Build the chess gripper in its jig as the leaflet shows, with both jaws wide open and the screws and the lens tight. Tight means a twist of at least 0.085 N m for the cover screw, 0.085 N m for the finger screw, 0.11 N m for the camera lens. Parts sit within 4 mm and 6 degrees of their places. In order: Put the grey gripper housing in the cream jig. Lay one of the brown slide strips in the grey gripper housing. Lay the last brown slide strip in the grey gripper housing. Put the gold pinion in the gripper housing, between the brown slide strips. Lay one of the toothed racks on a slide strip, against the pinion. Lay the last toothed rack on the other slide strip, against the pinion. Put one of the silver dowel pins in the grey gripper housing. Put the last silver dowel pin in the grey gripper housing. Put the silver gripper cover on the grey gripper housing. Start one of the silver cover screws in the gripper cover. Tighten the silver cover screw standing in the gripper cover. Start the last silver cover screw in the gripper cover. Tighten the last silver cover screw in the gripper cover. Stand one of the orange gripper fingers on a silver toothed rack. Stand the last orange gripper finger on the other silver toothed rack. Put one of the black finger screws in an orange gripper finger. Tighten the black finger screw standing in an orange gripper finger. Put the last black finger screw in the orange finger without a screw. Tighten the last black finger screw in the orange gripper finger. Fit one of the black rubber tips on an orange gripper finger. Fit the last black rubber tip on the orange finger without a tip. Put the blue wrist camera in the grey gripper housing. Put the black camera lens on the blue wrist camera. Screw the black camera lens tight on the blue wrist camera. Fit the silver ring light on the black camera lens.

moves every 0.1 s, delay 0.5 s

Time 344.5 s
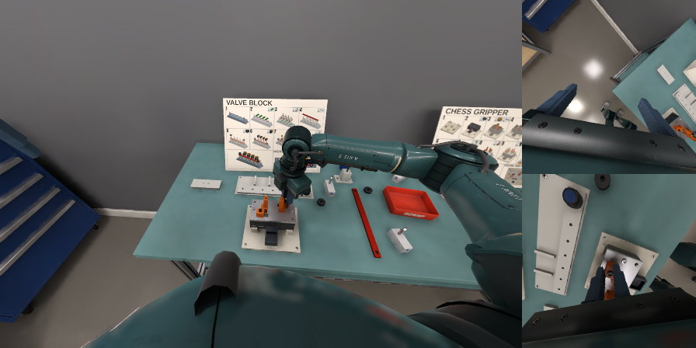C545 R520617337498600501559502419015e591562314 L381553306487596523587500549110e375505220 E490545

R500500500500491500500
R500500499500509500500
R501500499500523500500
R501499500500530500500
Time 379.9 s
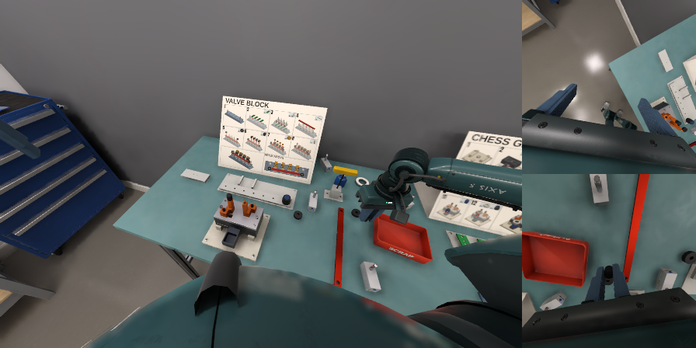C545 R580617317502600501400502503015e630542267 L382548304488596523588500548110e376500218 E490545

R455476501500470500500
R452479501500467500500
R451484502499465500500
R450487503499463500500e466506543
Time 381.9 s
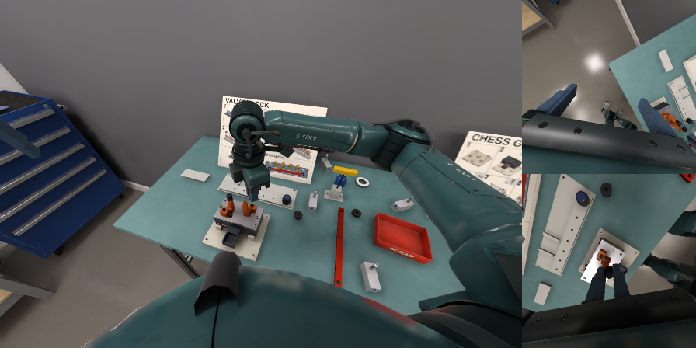C545 R495594323499600501544501410015e566551320 L382548304487596523588500548110e376500218 E490545

hold
hold
hold
hold
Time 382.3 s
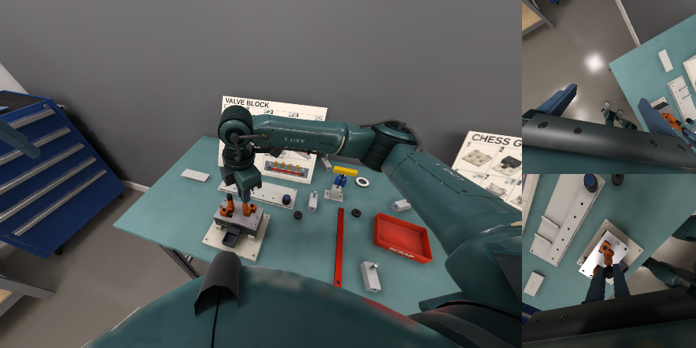C545 R489597324498600501554501416015e563552320 L382548304488596523588500548110e376500218 E490545

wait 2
R500500501
R500501501
R501502501
R501503500
R501504501
R501504501
R500505501
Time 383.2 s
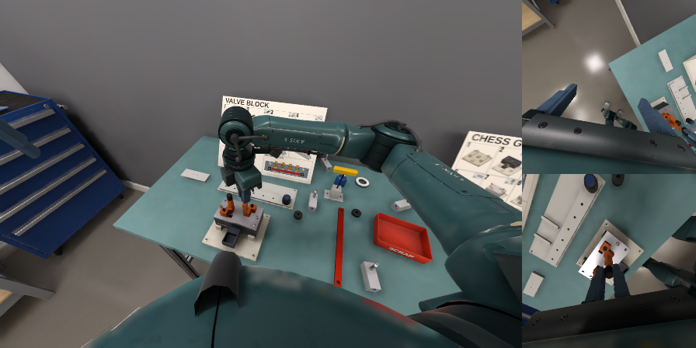C545 R489597324499600501554501416015e563552320 L382548304488596523588500548110e376500218 E490545

R500505500
R500507500
R500509500
R500511500
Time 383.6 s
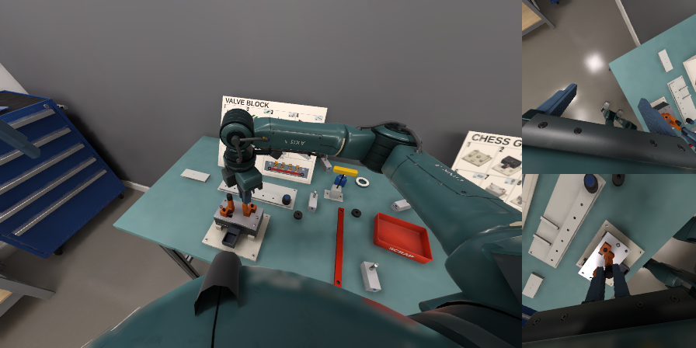C545 R490598324499600501554501416015e563553320 L382548304488596523588500548110e376500218 E490545

R500500501500500500500
hold
R500501500
hold
hold
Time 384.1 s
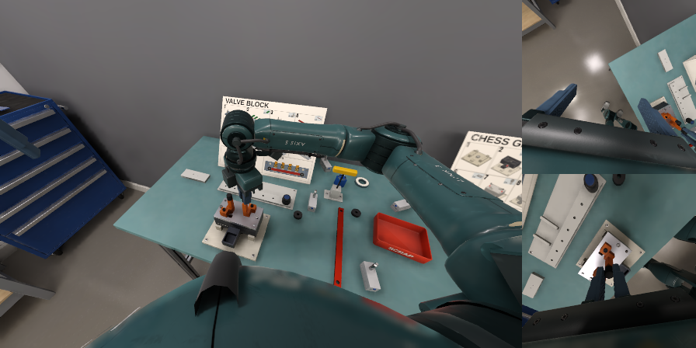C545 R490599325498600501554502416015e564553320 L382548304488596524588500548110e375500218 E490545

hold
hold
hold
hold
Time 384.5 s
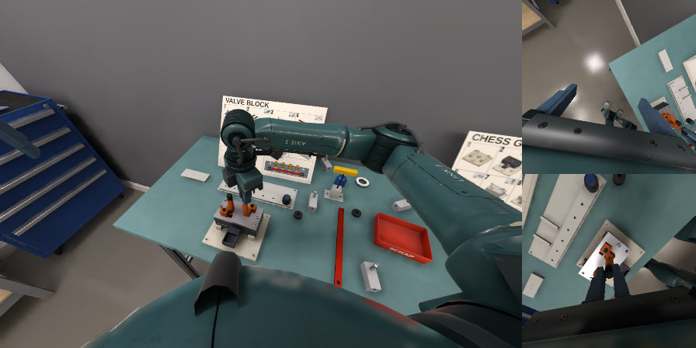C545 R490598324498600501554502416015e564553320 L382548304488596523588500548110e376500218 E490545

hold
R500501500
hold
R499502499
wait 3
R500503500
R500505500
R500507500
R500509500
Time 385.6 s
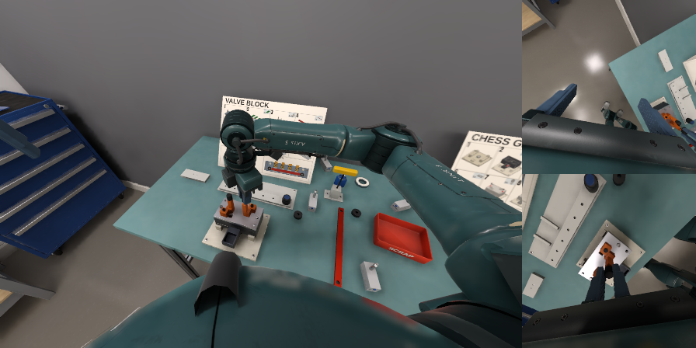C545 R490598324498600501554502416015e563553320 L382548304488596523588500548110e375500218 E490545

R500512500
R500501501500500500500
hold
hold
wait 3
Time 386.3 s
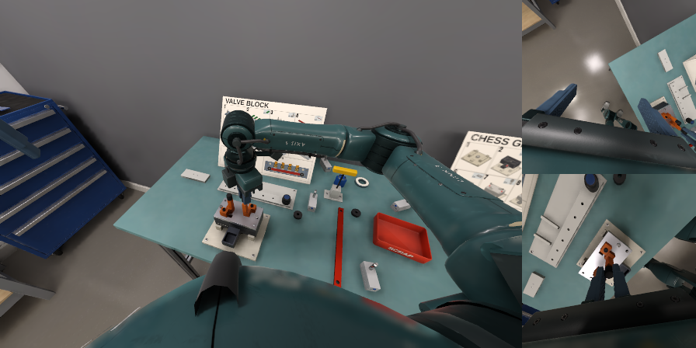C545 R490599325497600501554503416015e564553320 L382548304488596524588500548110e375500218 E490545

hold
R500502500500500499500
R500504500
R500505500
R500506501
R500504501
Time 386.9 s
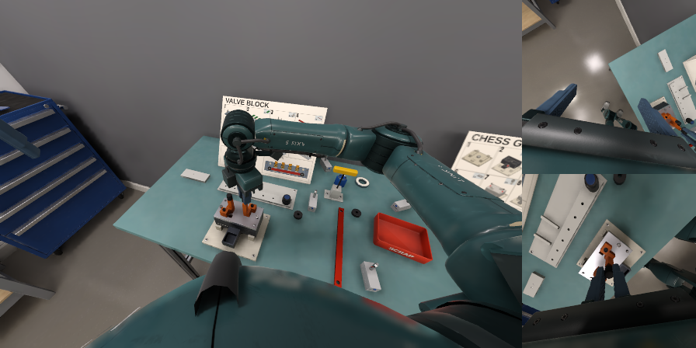C545 R490599325497600501554502416015e564553320 L382548304488596523588500548110e376500218 E490545

R500505500
R500505500
R501506501
R501506501
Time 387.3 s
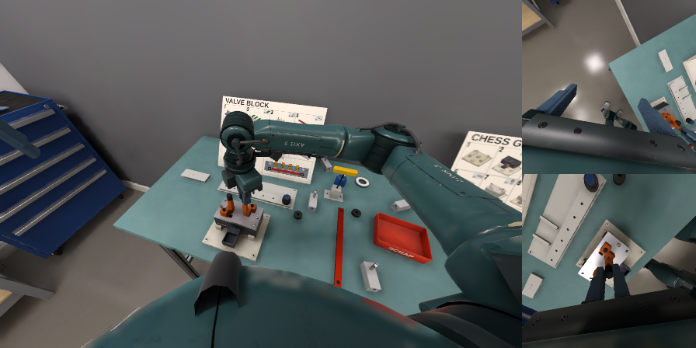C545 R490599324498600501554502416015e563553320 L382548304488596523588500548110e376500218 E490545

R501506501
hold
hold
R500504501
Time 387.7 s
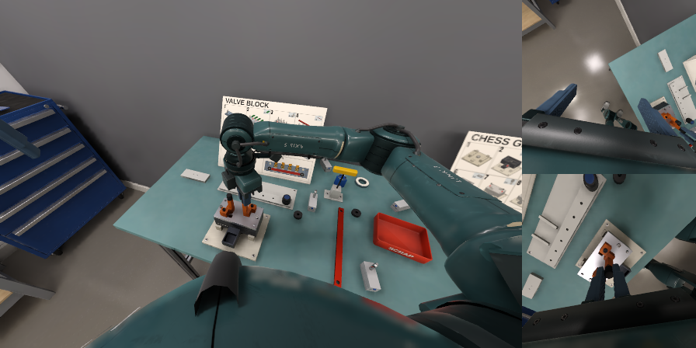C545 R489600324498600501554502416015e563554320 L382548304488596523588500548110e375500218 E490545

hold
hold
R500505501
R500506501
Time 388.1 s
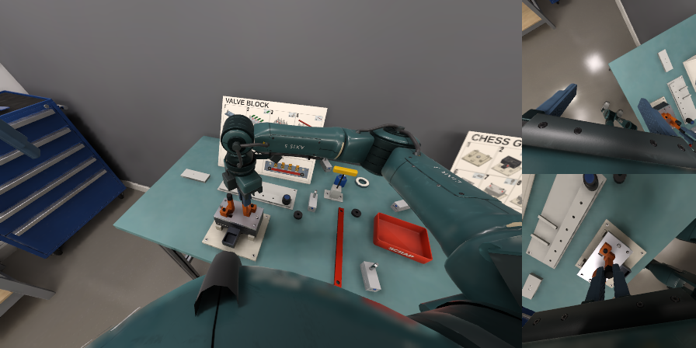C545 R490601324498600501554502416015e564554320 L382548304488596523588500548110e376500218 E490545

R500506501
R500507501
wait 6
R501506501
R501504501
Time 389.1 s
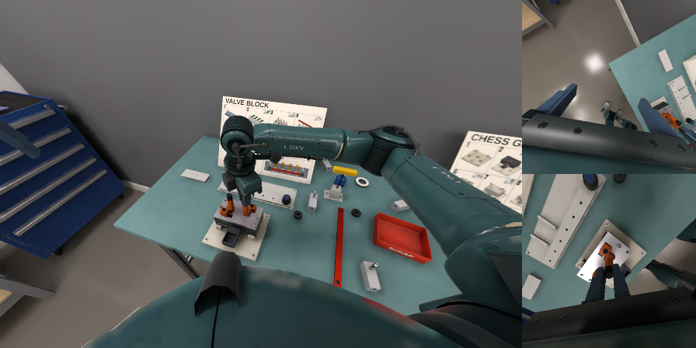C545 R489601325498600501554502416015e563554320 L382548304488596523588500548110e375500218 E490545

R501502501
R502500501
R502499500
R501499500
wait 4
R500498500
